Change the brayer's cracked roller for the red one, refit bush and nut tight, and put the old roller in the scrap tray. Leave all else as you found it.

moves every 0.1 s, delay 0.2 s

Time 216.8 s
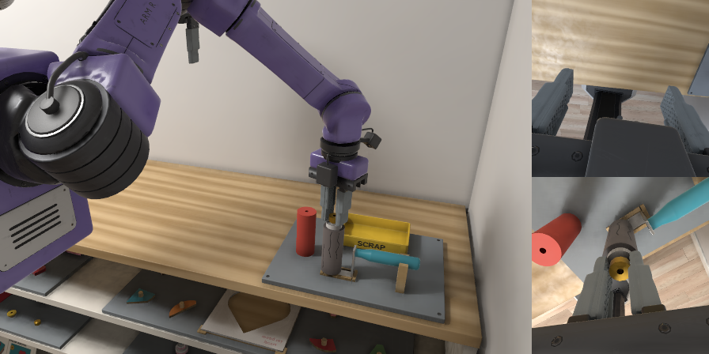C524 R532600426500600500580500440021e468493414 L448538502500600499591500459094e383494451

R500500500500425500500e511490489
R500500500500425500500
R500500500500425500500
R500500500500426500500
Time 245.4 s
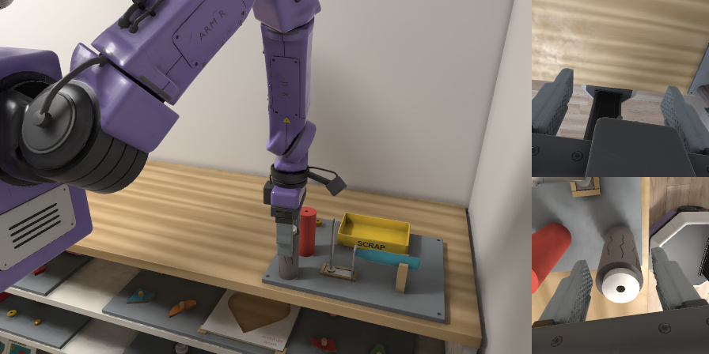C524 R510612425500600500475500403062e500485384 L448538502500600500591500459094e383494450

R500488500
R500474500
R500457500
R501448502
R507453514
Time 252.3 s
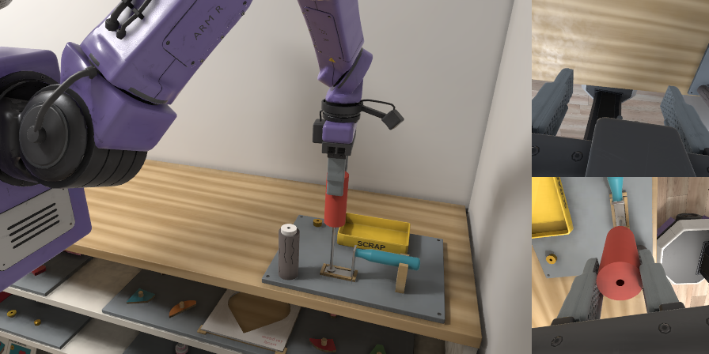C524 R531583427501600499479499402040e503480365 L448538502500600500591500459094e383494451

hold
hold
hold
hold
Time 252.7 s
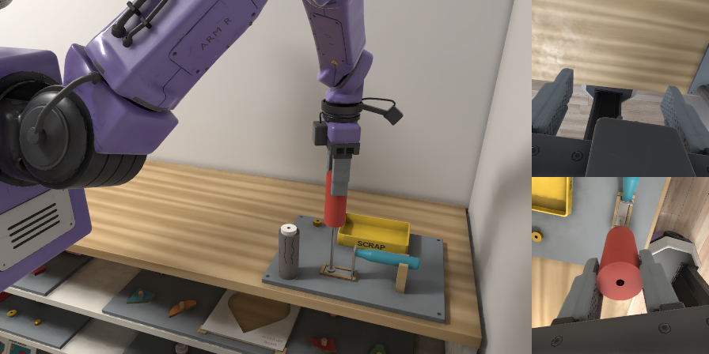C524 R531583427501600500504500400040e506482362 L448538502500600500591500459094e383494451

R501504499500503500500
R501504499500517500500
R501504499500533500500
R501504500500546500500
R501504500500549500500e485490519
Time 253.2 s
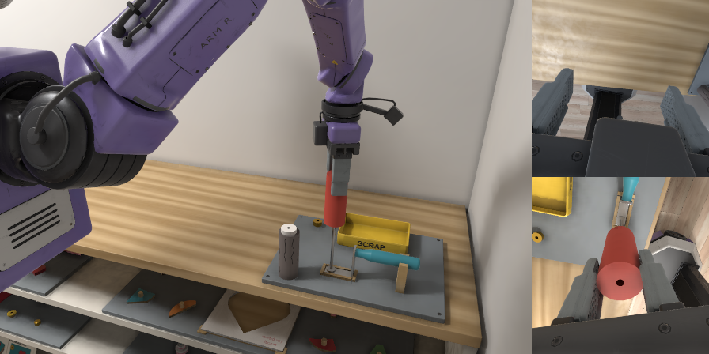C524 R531583427500600500500500400040e506482362 L448538502500600500591500459094e383494451

R501504500500537500500
hold
hold
hold
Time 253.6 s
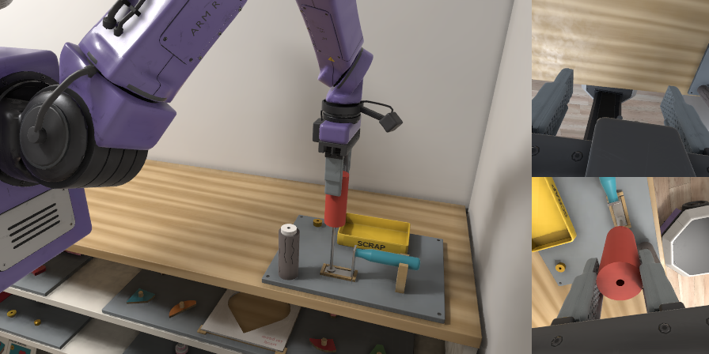C524 R531583427501600500454500411040e501478367 L448538502500600500591500459094e383494451

hold
hold
R500500500
R500497500
hold
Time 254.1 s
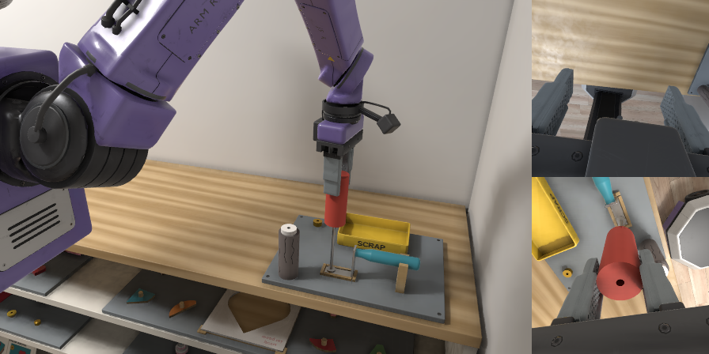C524 R531583427500600500448500415040e500478368 L448538502500600500591500459094e383494451

hold
R499501499
R499504499500498500500
R499505499499484500500
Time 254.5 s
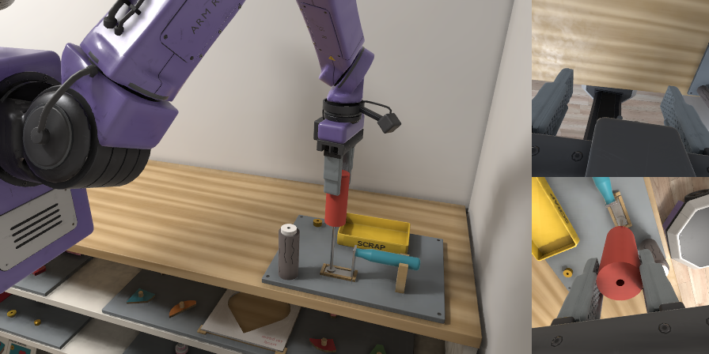C524 R532583427500600500448500415040e500478367 L448538502500600499591500459094e383494451

R500503500499467500500
R500501500500454500500
R500500500501452500500
R500499500501464500500
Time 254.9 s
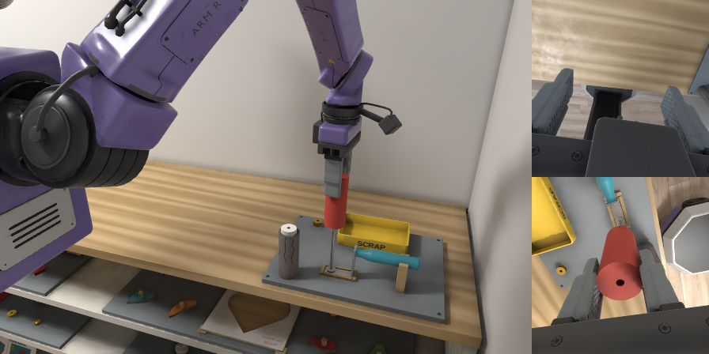C524 R531584427500600499460499408039e502479366 L448538502500600499591500459094e383494451

hold
hold
hold
hold
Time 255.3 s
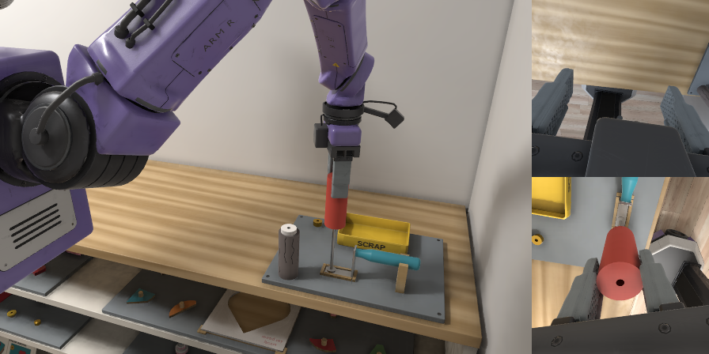C524 R532584426500600500503500400039e506483361 L448538502500600500591500459094e383494451

hold
R499513499
R499527499
R499544499
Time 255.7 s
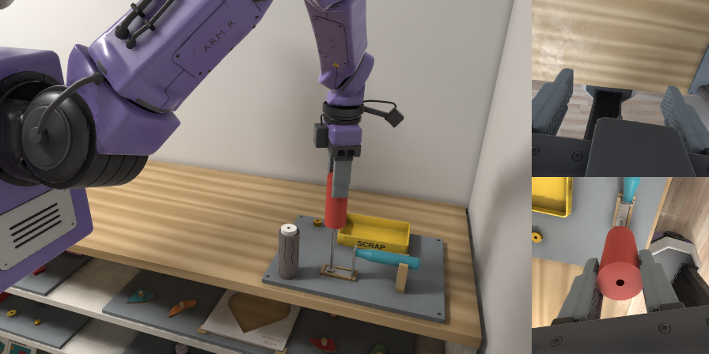C524 R532584427500600500504500400040e507483361 L448538502500600499591500459094e383494451

R500552500
R500554499
R499550499
R499537499
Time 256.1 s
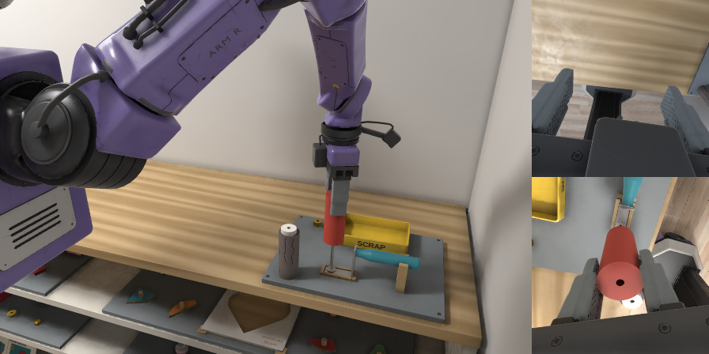C524 R531595426500600500504500400039e509487366 L448538502500600500591500459094e383494450

R499524499500500500522
hold
R500504500
hold
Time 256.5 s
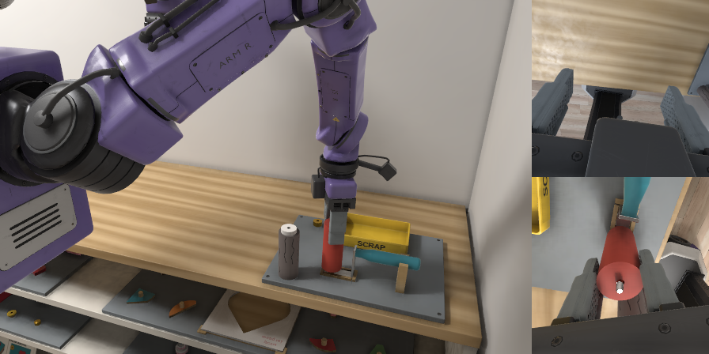C524 R531609426500600500504500400041e513493372 L448538502500600500591500459094e383494451

hold
hold
R497491500500504500500
R492481500500508500500
R479473500500511499500
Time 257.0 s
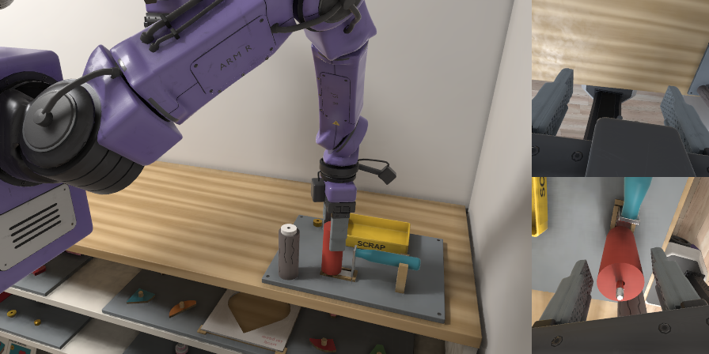C524 R532610426500600500504500400061e513494372 L448538502500600500591500459094e383494451

R465471498500513500500
R454475497500513500500
R450480496500514500500
R457491496500513500500
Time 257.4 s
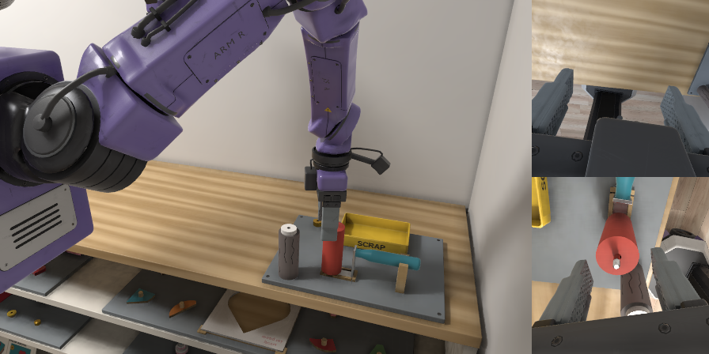C524 R524602426500600500492500400061e506485371 L448538502500600499591500459094e383494451

R467499497499513500500e483487508
R480503498499509501500e492495506
hold
hold
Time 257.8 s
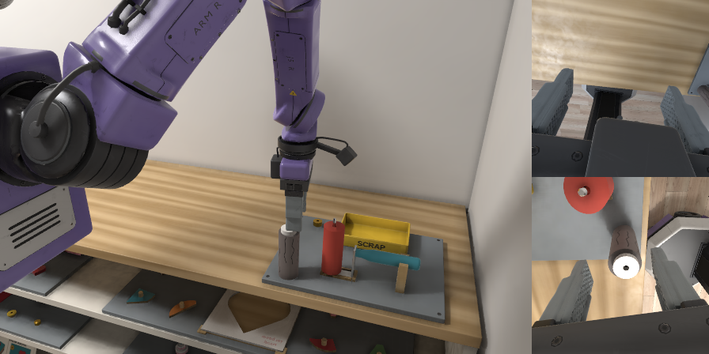C524 R512599425501600500479500402061e500479373 L448538502500600499591500459094e383494451

hold
hold
hold
R500507500
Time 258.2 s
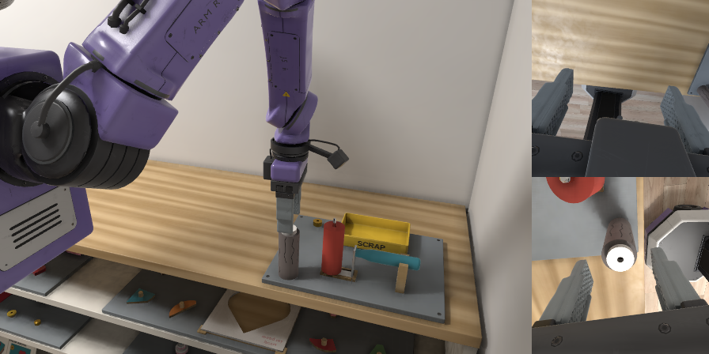C524 R510599425500600499475499403061e499479374 L448538502500600500591500459094e383494451

R500513500
R500515500
R500511500
R500506500
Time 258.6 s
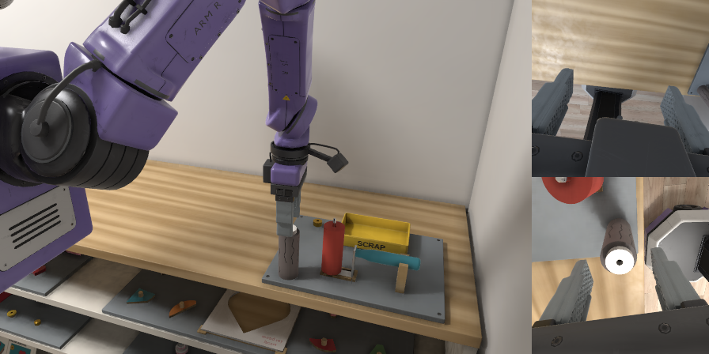C524 R510602425500600499475499403061e500480375 L448538502500600500591500459094e383494451

hold
hold
R500500500500500500460
R500500500500500500460
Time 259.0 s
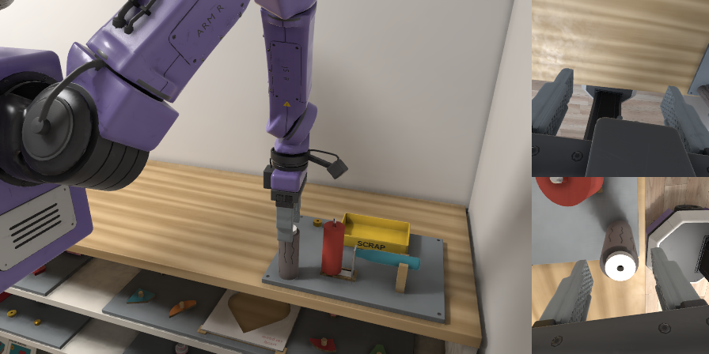C524 R510604425500600499475499403061e500481377 L448538502500600500591500459094e383494451

R500500500500500500460
R500500500500500500471
hold
hold
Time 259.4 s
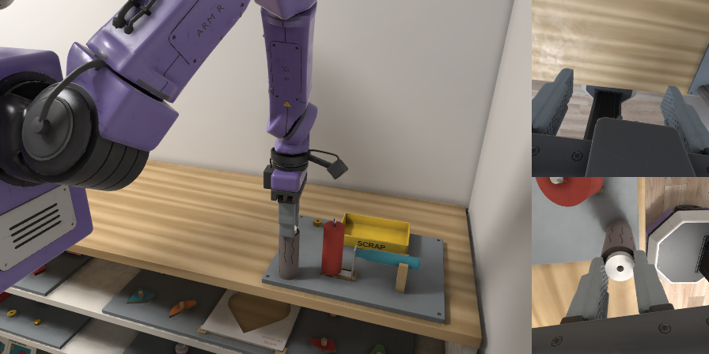C524 R510604425500600499475499403029e500481377 L448538502500600500591500459094e383494451

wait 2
R502490500
R506479500
R519470501
R533469501
R546477502
R553487503
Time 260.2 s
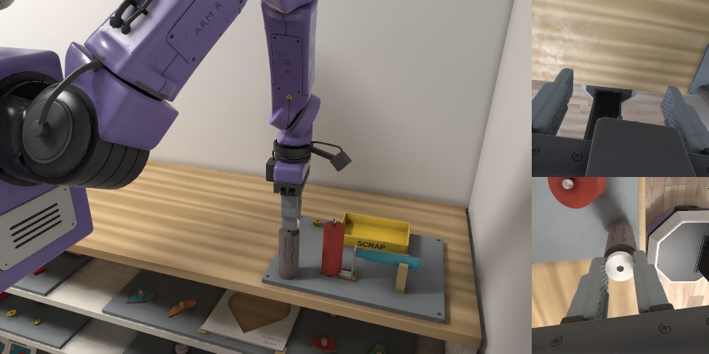C524 R512599425500600500475500403029e500479373 L448538502500600499591500459094e383494451

R546499503
R534506502
R518510501
R507510500
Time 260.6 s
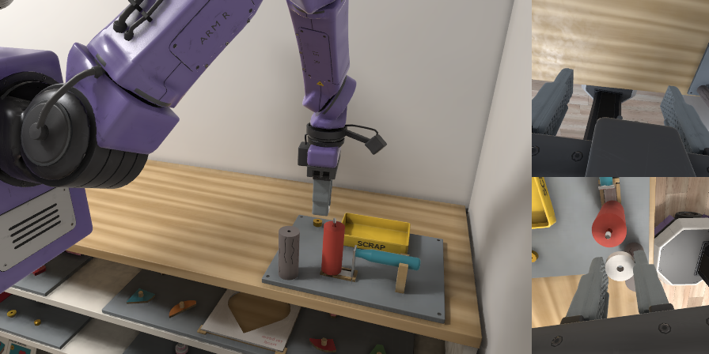C524 R527593426499600499475499403029e505483368 L448538502500600500591500459094e383494451

R502507500
hold
hold
hold
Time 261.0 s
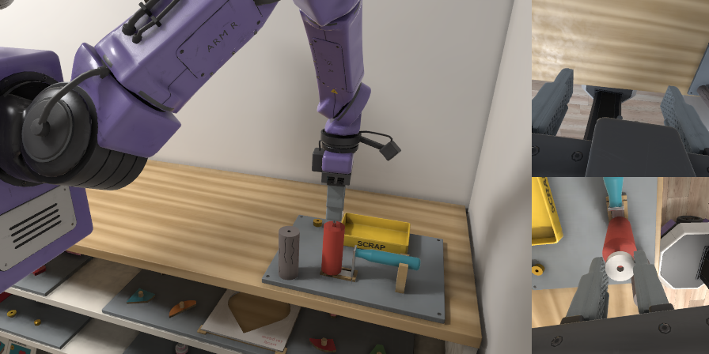C524 R531596426500600499475499403029e507486369 L448538502500600500591500459094e383494451

hold
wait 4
R499502500
R499504500
R499507500
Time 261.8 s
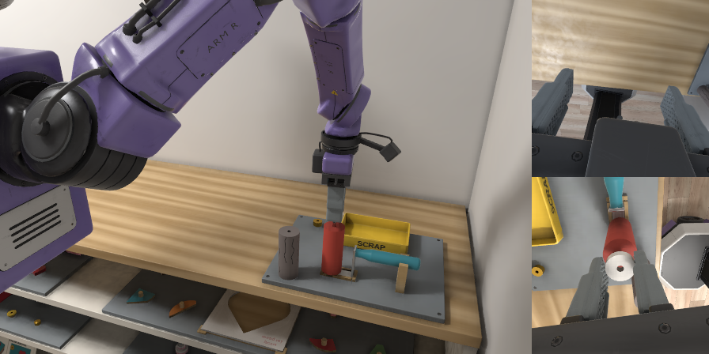C524 R531597426500600499475499403029e507486369 L448538502500600500591500459094e383494451

R500508501
R500509501
R500509500501498500500
R500507500501484500500
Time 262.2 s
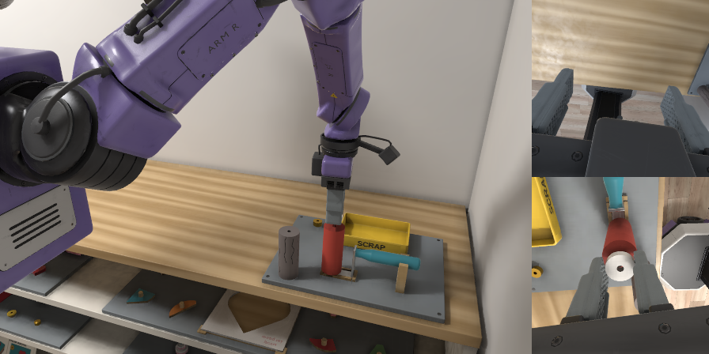C524 R531599426500600499475499403029e508486370 L448538502500600500591500459094e383494451

R500504499500467500500
R500501500500454500500
R500500500500452499500
R500500500500464500500
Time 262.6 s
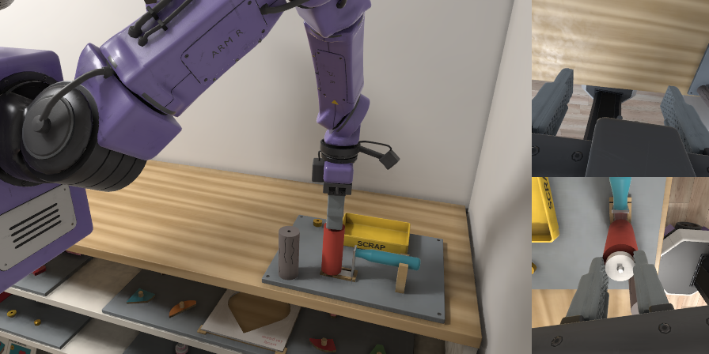C524 R531601426500600500489500401029e510489370 L448538502500600499591500459094e383494451

hold
hold
hold
hold
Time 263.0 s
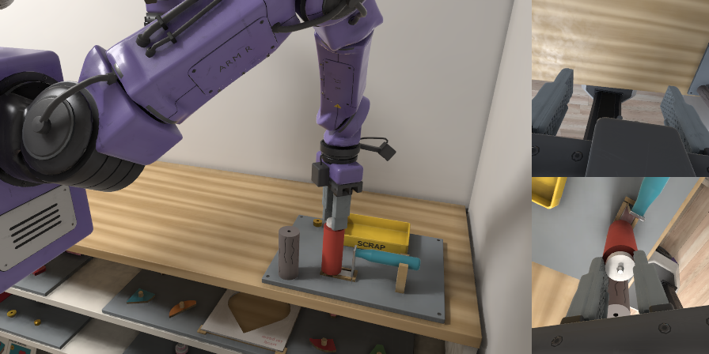C524 R532601426500600500532500405029e513492365 L448538502500600500591500459094e383494451

hold
R500500500500483500500
R500500500500469500500
R500502500501469500500
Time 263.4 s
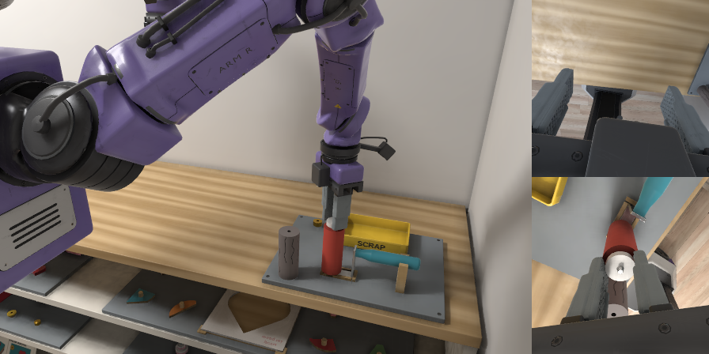C524 R532601426500600500534500406029e513492365 L448538502500600500591500459094e383494451

R500503500501481500521
hold
hold
hold
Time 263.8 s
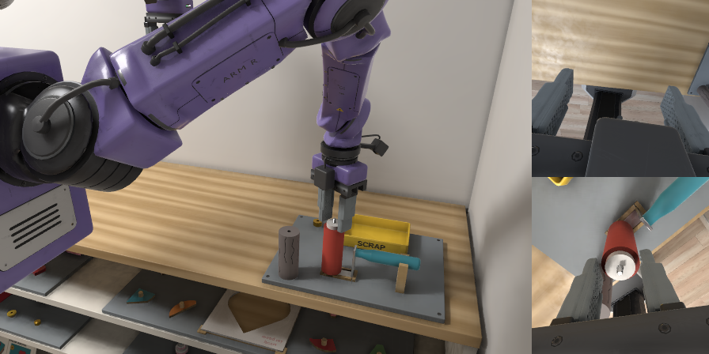C524 R532602426500600500560500420050e516495362 L448538502500600500591500459094e383494451

hold
R500501500
hold
hold
hold
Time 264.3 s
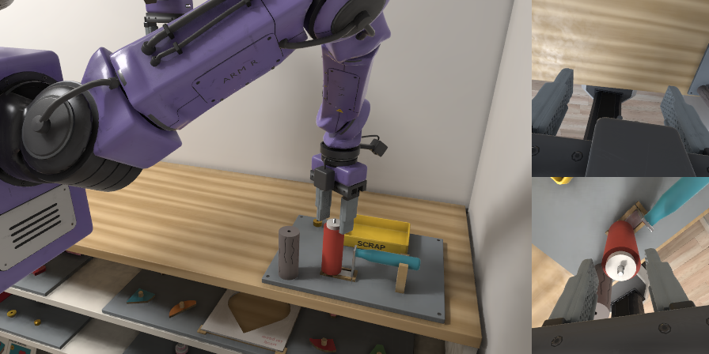C524 R532602426500600500560500420050e516496362 L448538502500600500591500459094e383494451

hold
R500486500500505500500
R500473502500510500500
R499463513500515500500
R498466526499516500500
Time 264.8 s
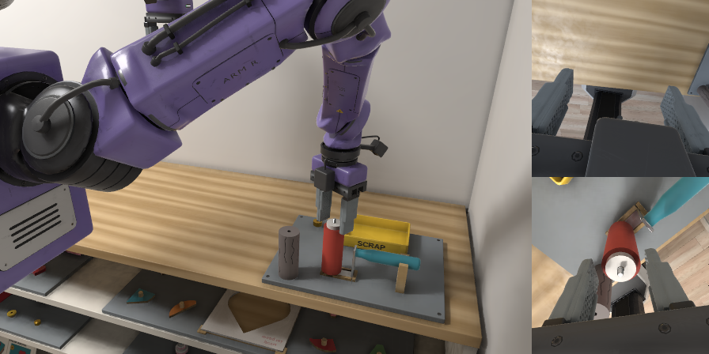C524 R532602426500600500559500420050e516495362 L448538502500600500591500459094e383494451

R498486541499517500500
R497510552499516500500
R497529559500516500500
R497537562501516500500
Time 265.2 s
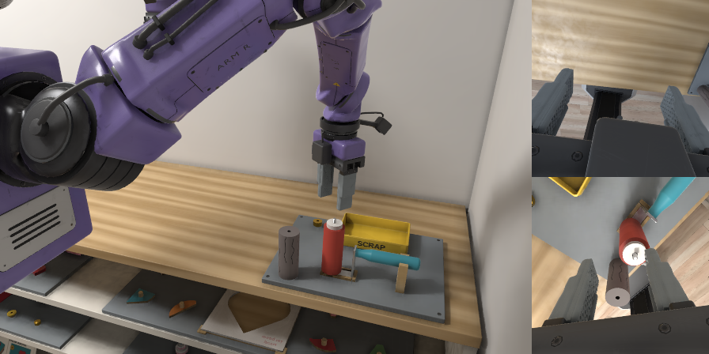C524 R532591432500600500545500411050e512490366 L448538502500600500591500459094e383494450

R498539562501517500500
R497539561501517499500
R497543558501517499500
R496547552501516499500
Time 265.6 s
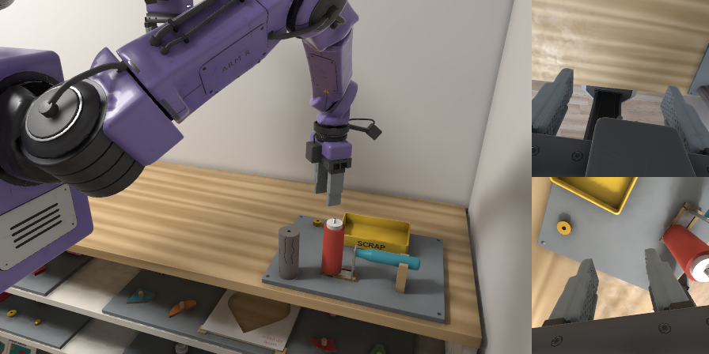C524 R531601452500600499528499404050e510499387 L448538502500600500591500459094e383494450

R497548538501516500500
R498543522501515500500
R500530510502511500500
hold
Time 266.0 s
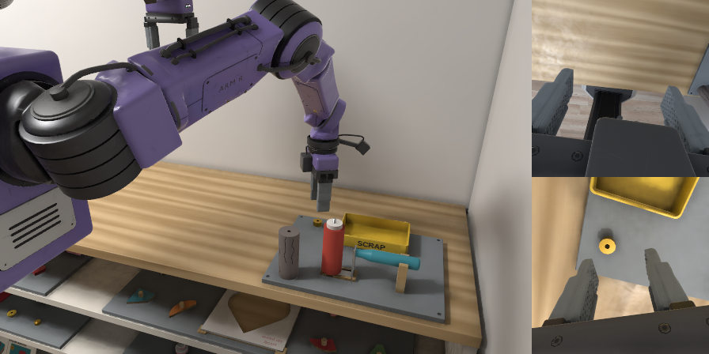C524 R530615469500600498510498400050e505515404 L448538502500600500591500459094e383494450

R500505500501503499500
R500501500
hold
hold
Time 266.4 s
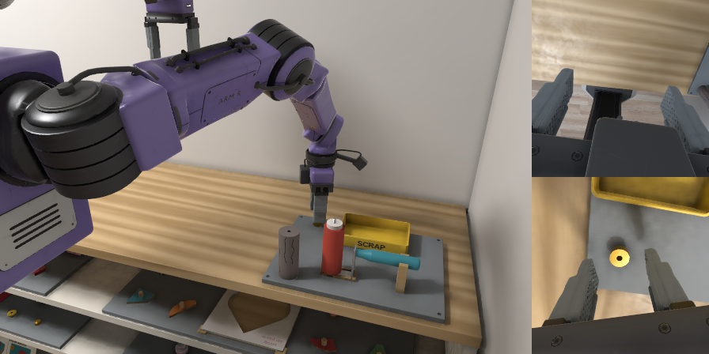C524 R530623471500600500500500400050e503522407 L448538502500600500591500459094e383494450

R501509501
R501516501
R501519501
R500515500
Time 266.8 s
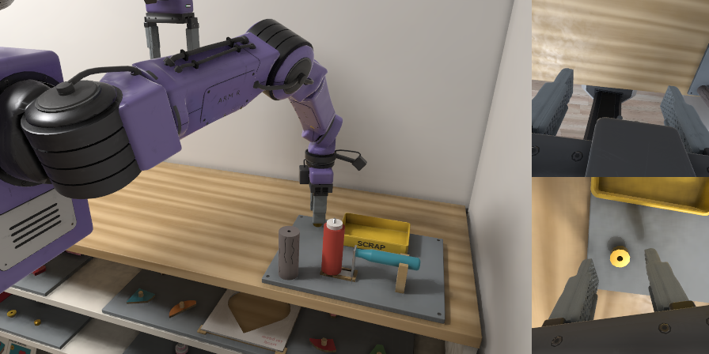C524 R530623471500600500499500400050e503522407 L448538502500600499591500459094e383494451

R500509500
hold
hold
R500500500500500500460
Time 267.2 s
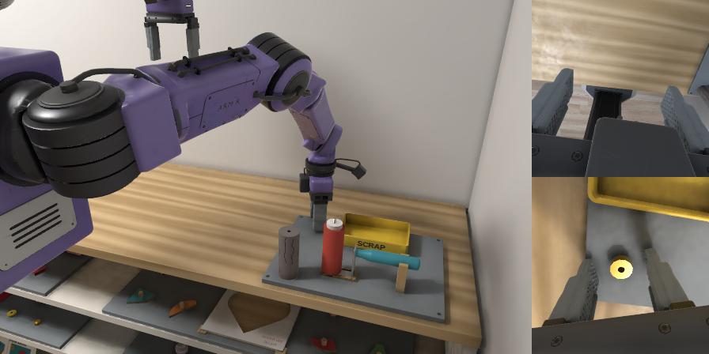C524 R530629472500600499499499400050e503526409 L448538502500600499591500459094e383494450

R500500500500500500460
R500500500500500500460
hold
hold
R500499500500500500460
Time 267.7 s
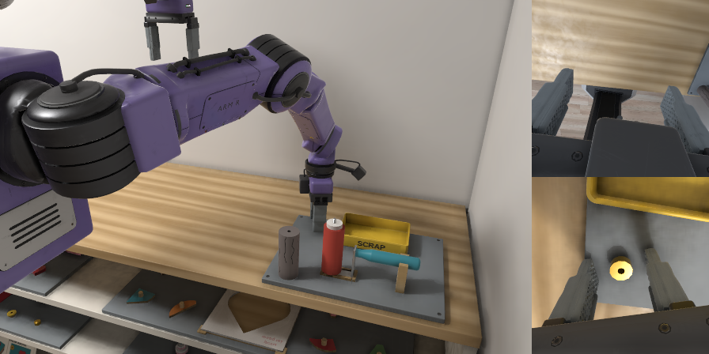C524 R530629472500600499499499400050e503527409 L448538502500600499591500459094e383494451

R500499500500500500479
hold
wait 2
R500488499500493500500
R500474497500487500500
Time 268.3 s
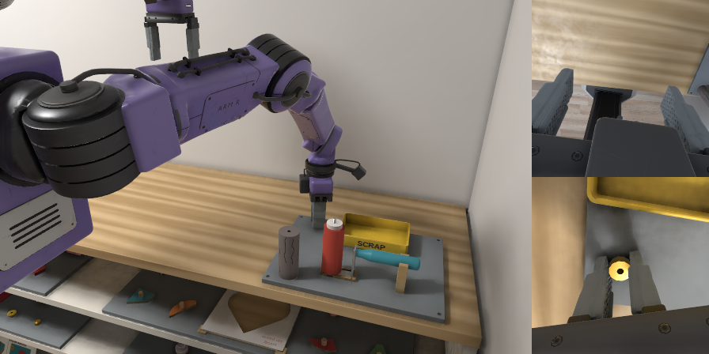C524 R530629472500600499499499400021e503527409 L448538502500600499591500459094e383494451

R500458489500481500500
R501449479500480500500
R501450465500479500500
R501455453500479500500e520452451
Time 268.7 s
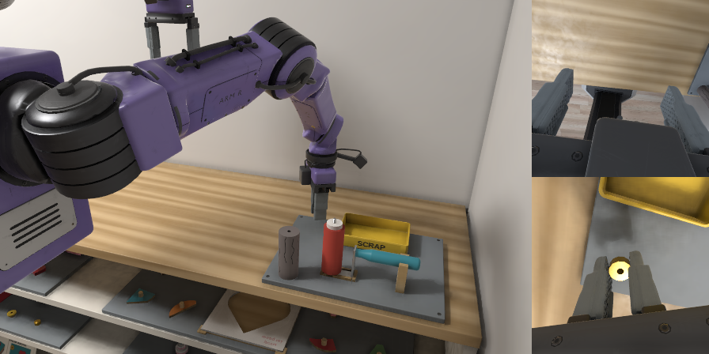C524 R530621470501600500513500401021e504521406 L448538502500600499591500459094e383494451

R501461445499479501500e520457444
R500464442499479501500
R500465441499478501500
R500466441499478501500
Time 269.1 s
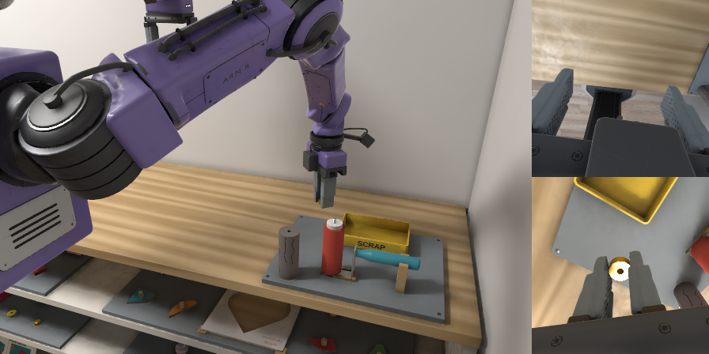C524 R531606455501600501536500407021e510505392 L448538502500600499591500459094e383494451

R500467441499478500500
R500472442499479500500
R500487454499479500500
R500503467499479501500
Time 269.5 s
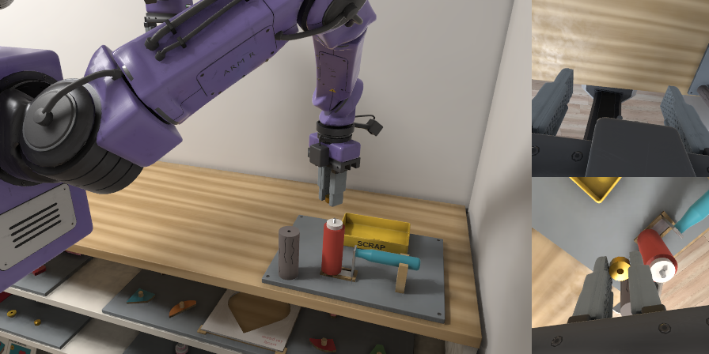C524 R532595436501600501557500418021e514495371 L448538502500600499591500459094e383494451

R500513482499479501500
R501514492499480500500
R501510498499485500500
hold
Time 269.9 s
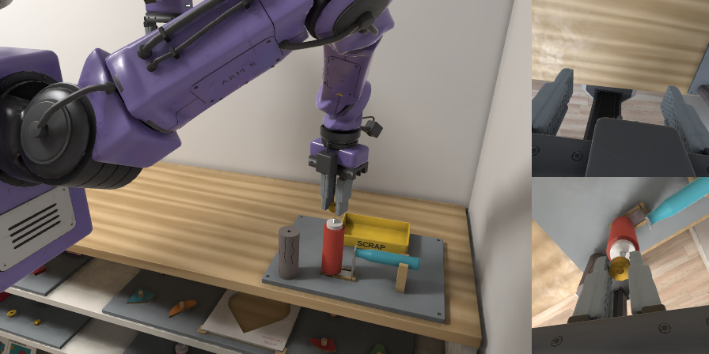C524 R532595426500600501575500434021e516495358 L448538502500600500591500459094e383494451

hold
hold
hold
hold
